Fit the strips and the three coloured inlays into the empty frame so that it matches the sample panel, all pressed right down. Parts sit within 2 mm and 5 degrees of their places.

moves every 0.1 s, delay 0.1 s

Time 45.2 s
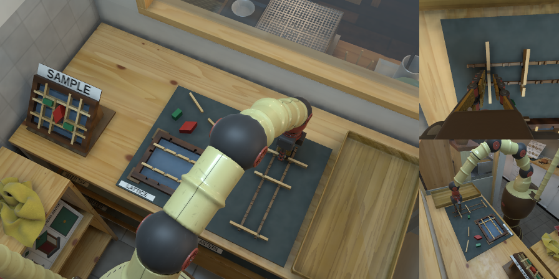C563 R551825404500600500454500411019e505682343

R500499499500500500481
hold
hold
hold
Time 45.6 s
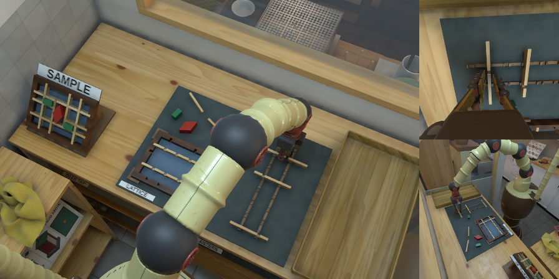C563 R551826404500600500454500411019e505683343

hold
hold
hold
hold
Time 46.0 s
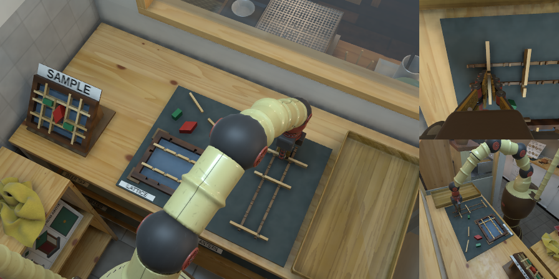C563 R551826404500600500454500411008e505683343

hold
hold
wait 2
R500490498
R499481498500499500500
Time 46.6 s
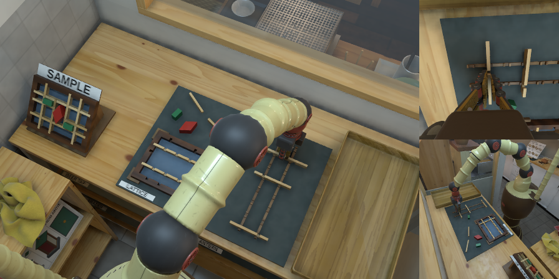C563 R551826404500600500454500411007e505683343

R492468499500495500500
R480463499499490500500
R461467500499484500500
R444478499498479501500
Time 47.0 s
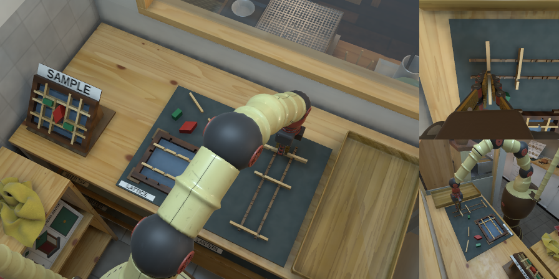C563 R548815404500600500461501408007e500675340

R435489499497475502500
R433494500497473502500
R433498500497471502500
R433499499497469501500
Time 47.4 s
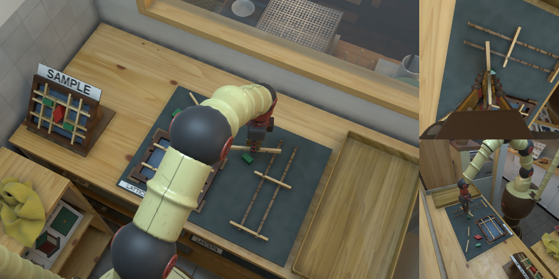C563 R526809403500600498489498401007e486666338

R433499499497468501500
R433499499498468501500
R433499499498468501500
R433499500497469501500
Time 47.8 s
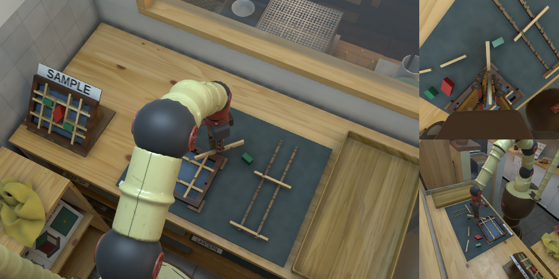C563 R494809402503600494539493408007e471662339

R433500500497471500500
R434502500498472500500
R439507499499476500500
R446511499499480500500
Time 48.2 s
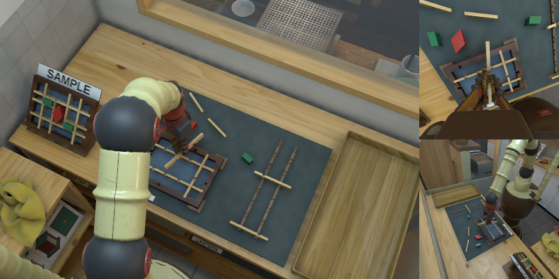C563 R466810402507599492574489434007e455660339

R460516499499485500500
R475519500499490501500
R488518500500494501500
R497513500
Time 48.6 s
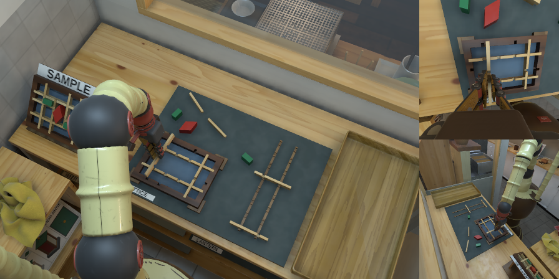C563 R448817401510599492587487453007e445664343

R500506498
R500502498
hold
hold
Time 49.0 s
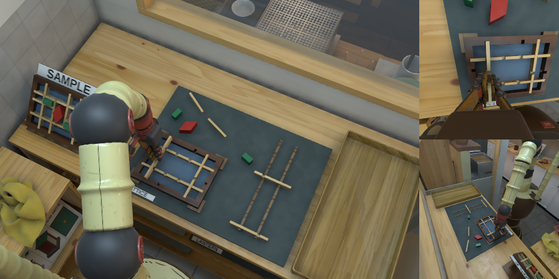C563 R447821401510599493588488455007e445666345

hold
hold
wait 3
R500499499
R500502499
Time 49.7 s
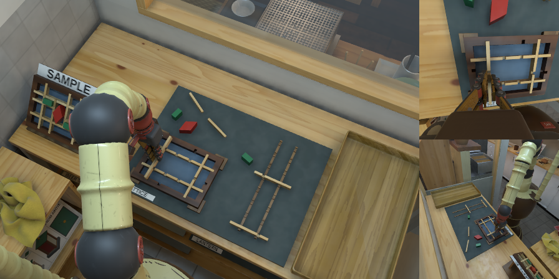C563 R447821401510599493588488455007e445666345

R500503499500500501500
R501502499
R501501499
R501501499
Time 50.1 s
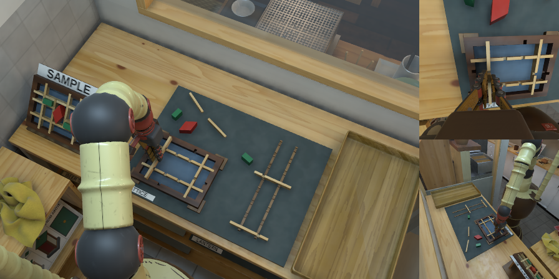C563 R447822402509599493589489455007e445667346

R501500500501500500500
R500499500503500501500
R499499498504500503500
R500499497504500505500
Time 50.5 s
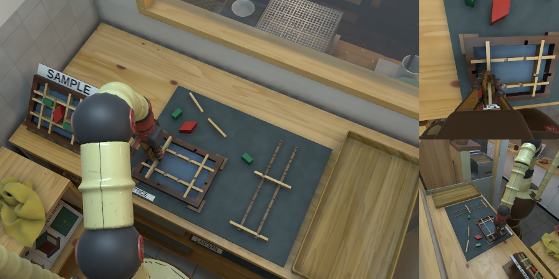C563 R447823402508600495589491455007e445667346

R501501497503500506500
R502502497503500505500
R502503498502500504500
hold
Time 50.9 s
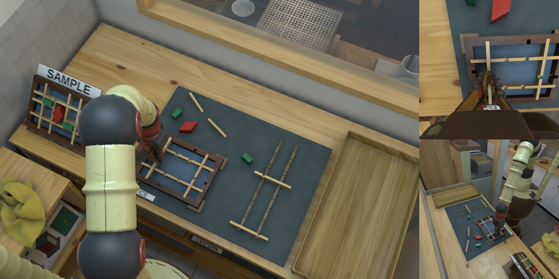C563 R448824401500600500589500455007e448666344

R501500499
R500500499
R499500499
R499501499
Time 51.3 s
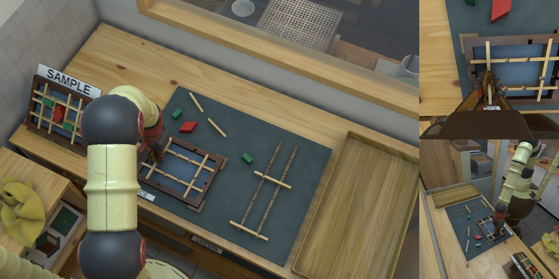C563 R448825401499600500589501454007e449667345

R500502499
R500502498
R500501499
R500501499
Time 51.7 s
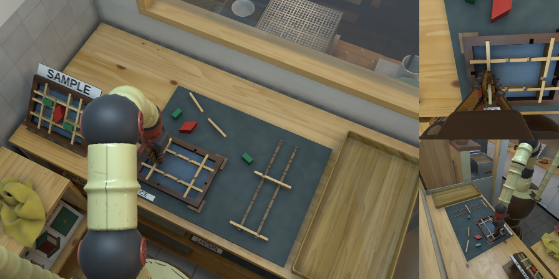C563 R448826401499600500589501455007e449668345

hold
hold
R500500499500500500515
R500499499500500500510
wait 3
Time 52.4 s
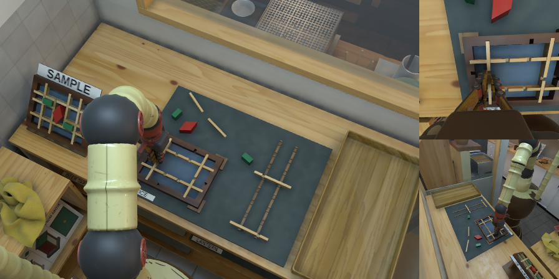C563 R448826401499600499589501455007e449668345

hold
hold
hold
hold
R500490498
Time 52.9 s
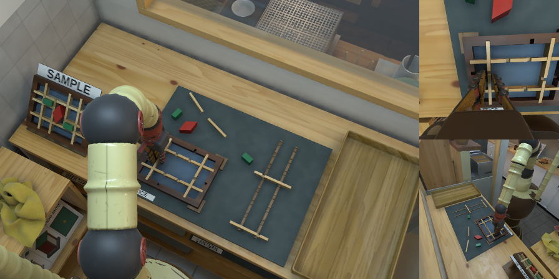C563 R448826401499600499589501455017e449668345

R501482498
R507472497500504500505
R516468493500510500500
R533470489500518500500
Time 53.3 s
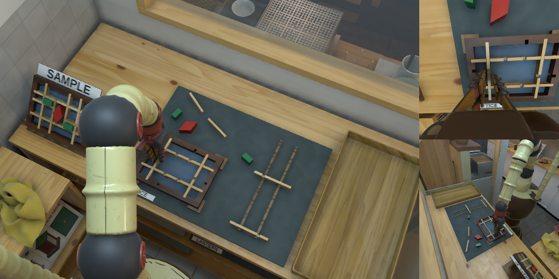C563 R449820401499600499588501453017e450664342

R549477484500525500500
R559487482500530500500
R562493481499533500497
R563498480499535499500
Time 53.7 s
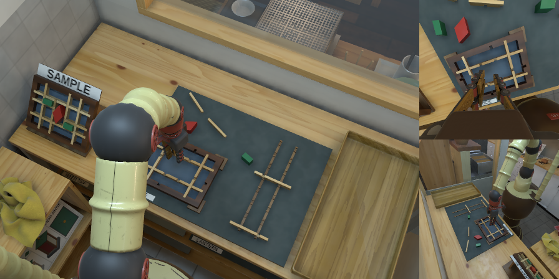C563 R467811396498600501568502426022e459657333

R563498480499536499500
R562499480499537499507
R563499480500537498500
R563500480500535498500
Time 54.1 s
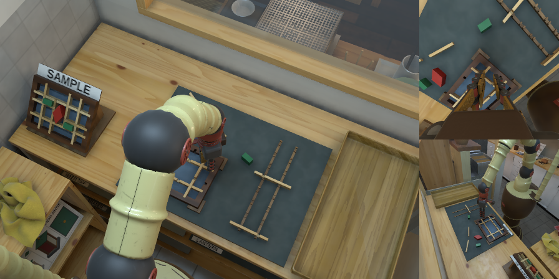C563 R494810389498600500522501402019e472657330

R561501481499533499500
R555505483499528499500
R548509485499523498500
R536513487500517498500
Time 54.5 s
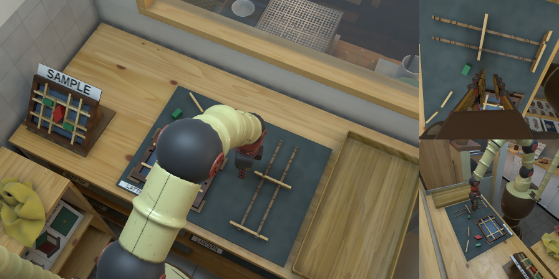C563 R519811383498600500475500403019e485659327

R526515491500513499500
R514514494500508499500
R506512497500504499500
R501507498
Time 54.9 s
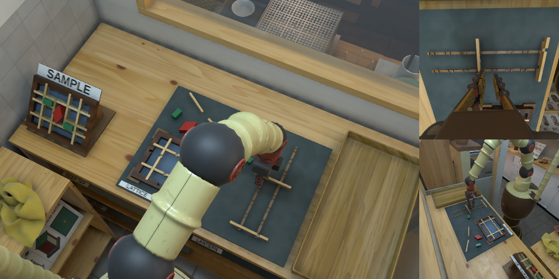C563 R531818379499600500456500410019e493664328

R500503499500501499500
hold
hold
hold
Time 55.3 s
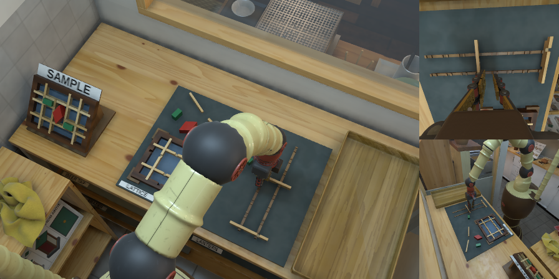C563 R531820379500600500454500411019e494665329

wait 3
R506498502
R513498506
R519501509
R519505508500500501500
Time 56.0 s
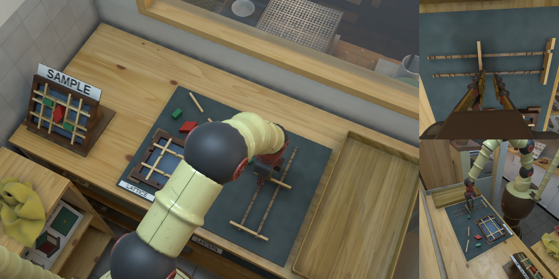C563 R534820381500600500455500411019e495666330

R512509505
R504510501
R500509499
R499507498501500499481
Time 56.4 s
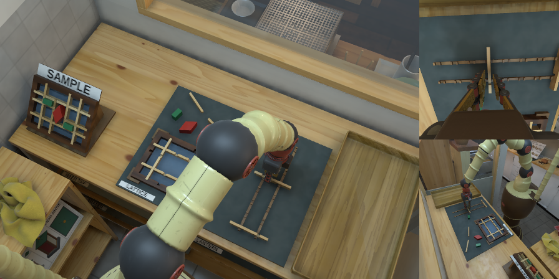C563 R539824384499600500454499411019e499671333

R500504499
hold
hold
hold
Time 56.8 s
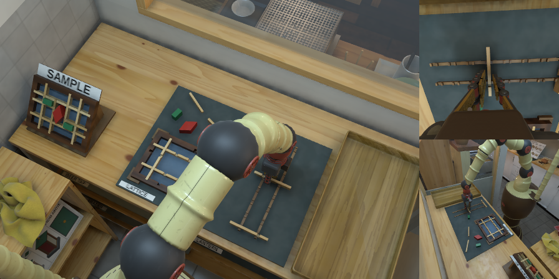C563 R539826384500600501454500411016e500672334

hold
R500491498
R498482499500499500500
R492472500500494500500
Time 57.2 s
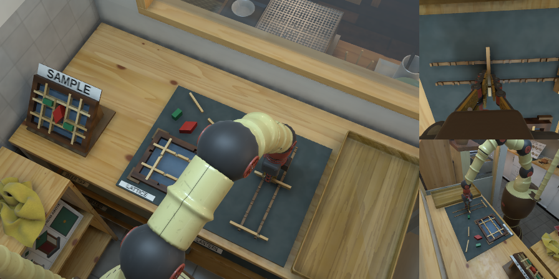C563 R539825384500600501454500411007e499672333

R482469501501487500500
R465473505502477500500
R448482508502469500500
R439490510502462500500
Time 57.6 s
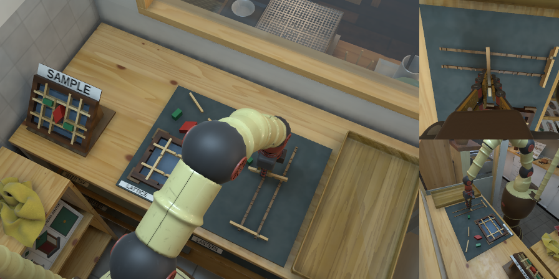C563 R534815384500600502467502406007e492663329

R437495510503457501500
R436498509503455503500
R437499509504455503500
R440500508503457503500e479498509
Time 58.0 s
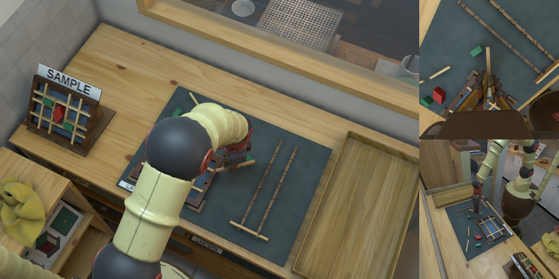C563 R505812388498600505531506405007e478658328

R443502508503461503500e482502511
R450504508502468504500e484505512
R457509505501474503500e486509512
R468512504501481503500e490510514
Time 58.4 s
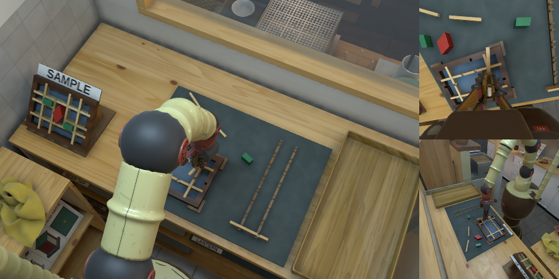C563 R481813391492600505577510437007e469657331

R479514502501487502500e496512515
R490513501501493502500
R497511499501497501500
R500506499
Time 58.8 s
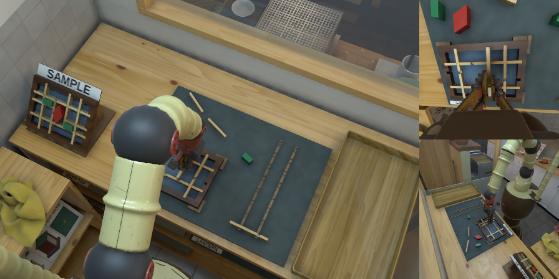C563 R471819393488599504588512454007e466661335

R500502499
hold
hold
hold
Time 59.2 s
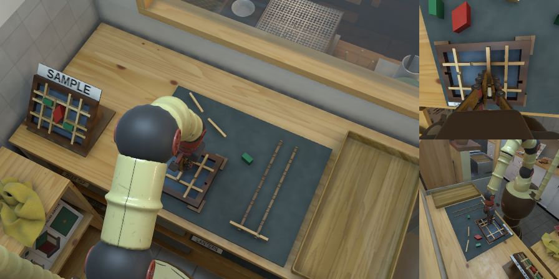C563 R471821393488599505588513455007e466662336

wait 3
R500500499
R500502499
R500503499
R500502499
